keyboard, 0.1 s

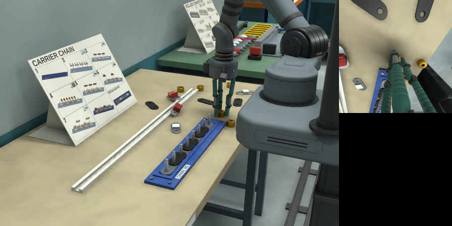R 190 602 1455, 0 100 0, 81 0 58, 29. Base. Camera 1471, 0 39 92, 100 0 0

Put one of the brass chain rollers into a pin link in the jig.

> r3 s1 x29
